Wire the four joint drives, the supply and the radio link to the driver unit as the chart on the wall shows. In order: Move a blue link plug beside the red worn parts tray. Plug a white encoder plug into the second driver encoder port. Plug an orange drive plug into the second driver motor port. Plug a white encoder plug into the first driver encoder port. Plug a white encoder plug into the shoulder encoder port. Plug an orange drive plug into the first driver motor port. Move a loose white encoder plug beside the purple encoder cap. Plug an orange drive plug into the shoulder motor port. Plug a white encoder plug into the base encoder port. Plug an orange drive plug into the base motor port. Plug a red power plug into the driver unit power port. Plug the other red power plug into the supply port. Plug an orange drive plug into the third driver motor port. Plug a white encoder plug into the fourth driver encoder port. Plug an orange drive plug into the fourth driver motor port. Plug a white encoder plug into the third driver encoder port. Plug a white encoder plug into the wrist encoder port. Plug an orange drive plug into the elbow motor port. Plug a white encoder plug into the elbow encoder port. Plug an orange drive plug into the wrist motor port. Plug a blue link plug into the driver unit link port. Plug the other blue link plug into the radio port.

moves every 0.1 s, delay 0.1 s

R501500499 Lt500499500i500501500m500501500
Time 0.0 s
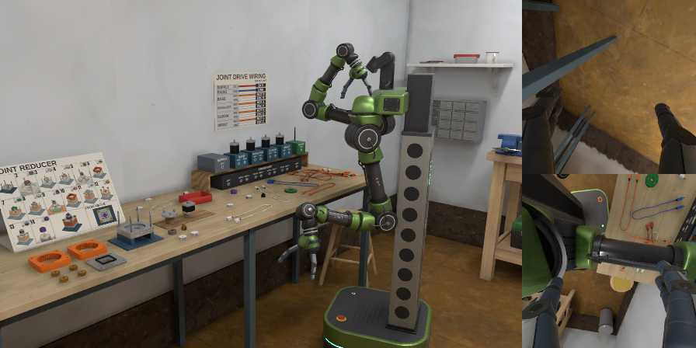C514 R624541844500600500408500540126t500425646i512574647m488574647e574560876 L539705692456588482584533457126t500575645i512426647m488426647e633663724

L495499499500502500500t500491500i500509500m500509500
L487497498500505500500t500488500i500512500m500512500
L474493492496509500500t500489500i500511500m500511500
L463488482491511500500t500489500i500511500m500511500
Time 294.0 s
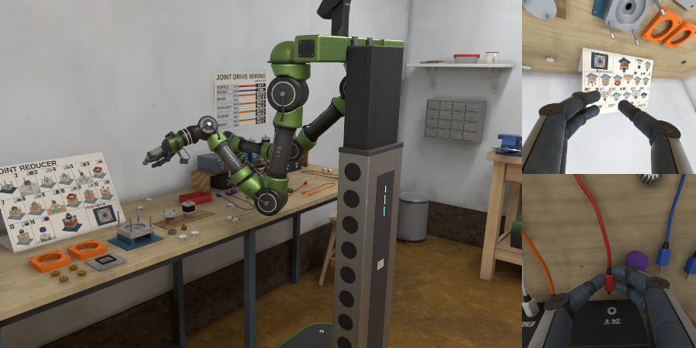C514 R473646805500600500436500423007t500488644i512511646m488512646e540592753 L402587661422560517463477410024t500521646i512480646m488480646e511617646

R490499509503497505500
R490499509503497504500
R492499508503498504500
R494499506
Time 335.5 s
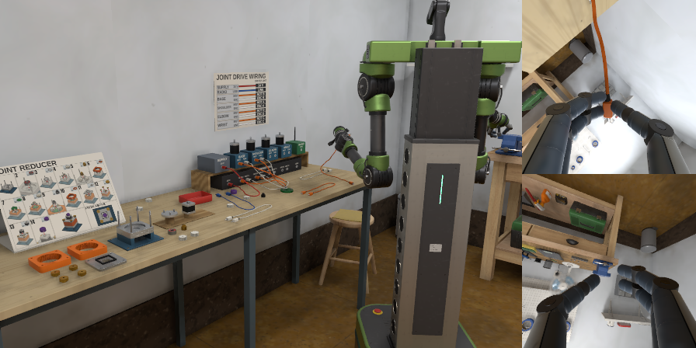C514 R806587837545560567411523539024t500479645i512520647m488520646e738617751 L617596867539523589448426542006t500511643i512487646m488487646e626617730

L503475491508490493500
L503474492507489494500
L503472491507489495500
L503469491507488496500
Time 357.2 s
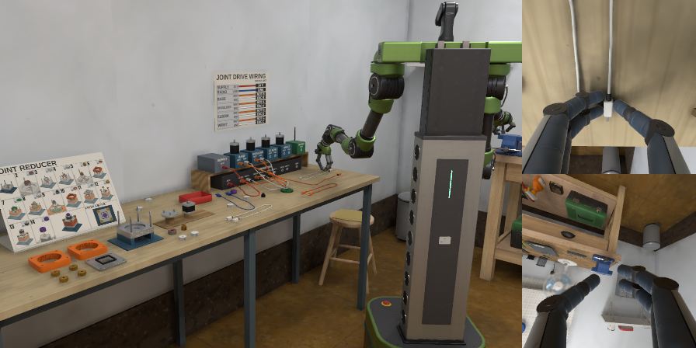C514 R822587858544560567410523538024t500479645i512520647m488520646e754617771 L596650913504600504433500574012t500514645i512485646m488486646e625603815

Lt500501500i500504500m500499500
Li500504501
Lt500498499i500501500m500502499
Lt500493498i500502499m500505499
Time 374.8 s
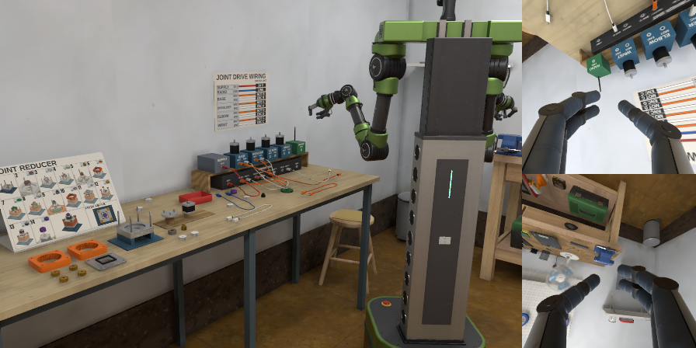C514 R822567858544560567410523538024t500479645i512520647m488520646e754598771 L574567870462560571407477471025t500521645i512479646m488480646e633598777

hold
hold
B500500501
B501501506
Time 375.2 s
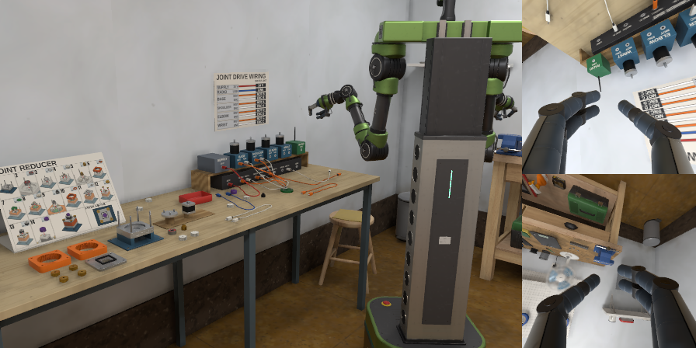C514 R822567858544560567410523538024t500479645i512520647m488520646e754598771 L574567870462560571407477471025t500521645i512479646m488480646e633598778

B502501514
B503502522
B503503529
R499499499 B504504536
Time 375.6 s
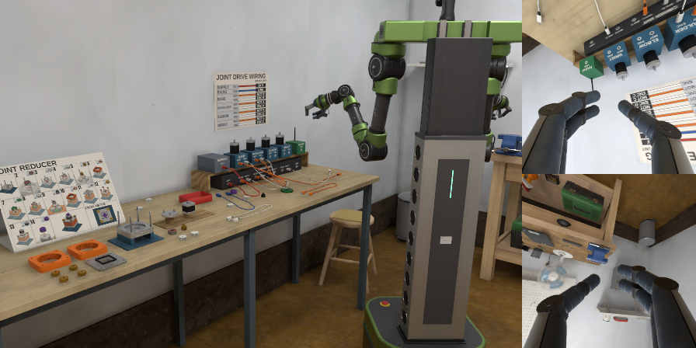C514 R815567866540560569409523533024t500479645i512520647m488520646e753598774 L568567865459560569409477466025t500521645i512479646m488480646e631598776

B505504543
B506505549
B506506555
B507507561
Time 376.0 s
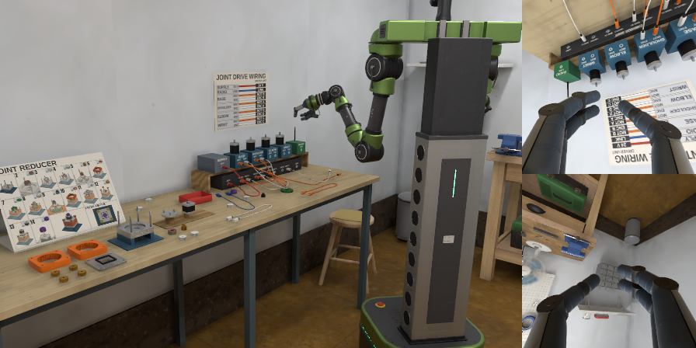C514 R795567883531560574405523521024t500479645i512520647m488520646e746598784 L550567849450560563414477454025t500521645i512479646m488480646e625598770

B508507566
B508507571
B508508575
B509508577
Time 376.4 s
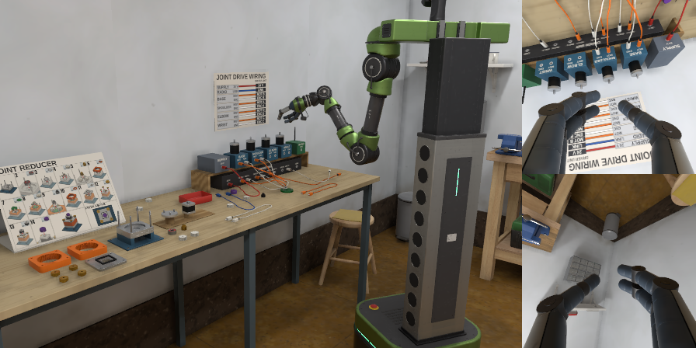C514 R760567905515560579403523500024t500479645i512520647m488520646e734598797 L527567821438560551426477437025t500521645i512479646m488480646e618598760

B509509580
B509509582
B510509583
B510509583
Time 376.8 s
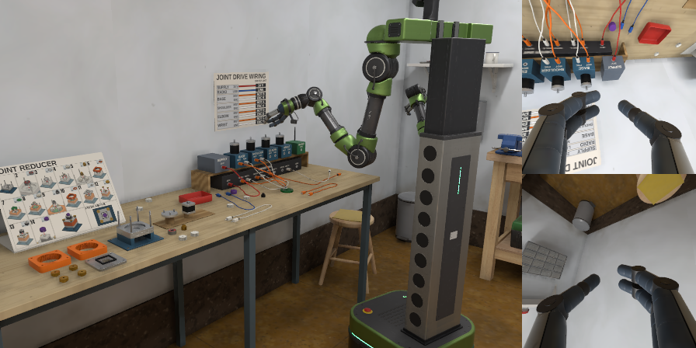C514 R720567919498560580405523480024t500479645i512520647m488520646e715598809 L511567788429560537441477423025t500521645i512479646m488480646e612598745

B509509582
B509508581
B509508580
B509508578
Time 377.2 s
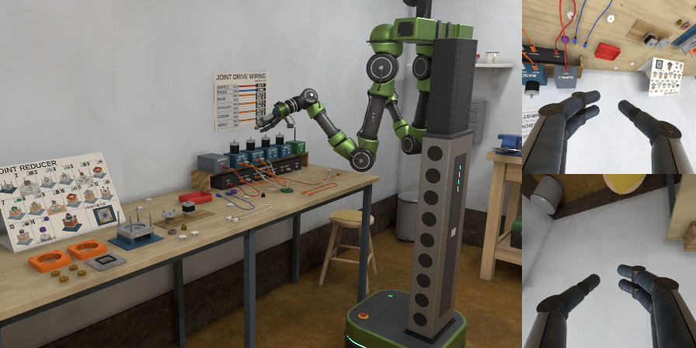C514 R665567925475560576414523454024t500479645i512520647m488520646e693598817 L500567740421560515465477409025t500521645i512479646m488480646e609598729

B508508574
B508508570
B508507565
B507506560
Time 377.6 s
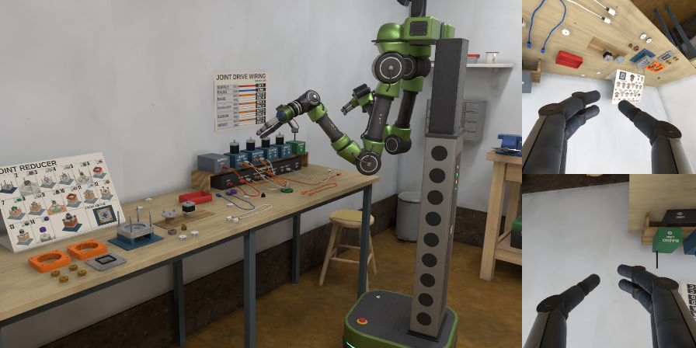C514 R622567918459560569427523436024t500479645i512520647m488520646e673598819 L502567701420560498486477404025t500521645i512479646m488480646e611598714

B506506555
B506505549
B505504543
B504504536
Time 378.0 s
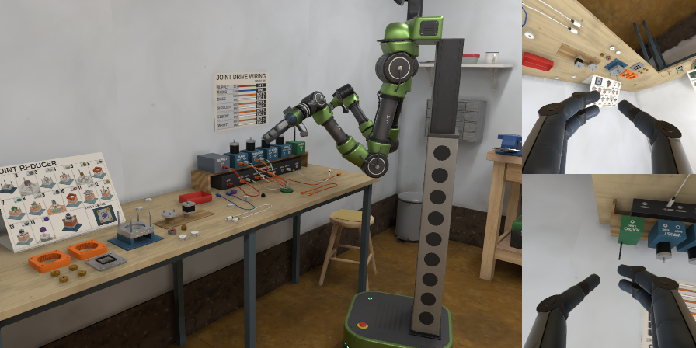C514 R592567907448560562438523425024t500479645i512520647m488520646e657598818 L509567674421560485501477403025t500521645i512479646m488480646e614598704

B503503528
B503502520
B502501513
B501501506
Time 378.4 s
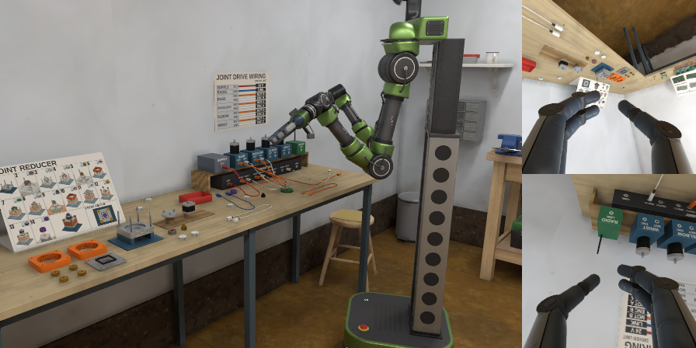C514 R578567900444560557444523421024t500479645i512520647m488520646e649598816 L513567661423560479509477403025t500521645i512479646m488480646e616598698

hold
hold
hold
hold
R500504488
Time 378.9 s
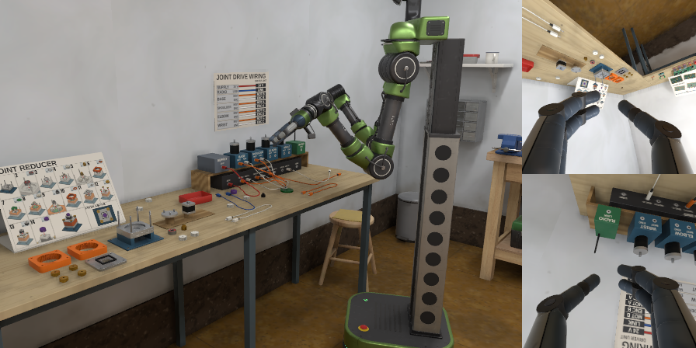C514 R577567899443560557444523420024t500479645i512520647m488520646e648598815 L514567660423560478510477403025t500521645i512479646m488480646e616598698

R498510476500499499500
R497515462500493495500
R496519453499488491500
R496521448498483488500
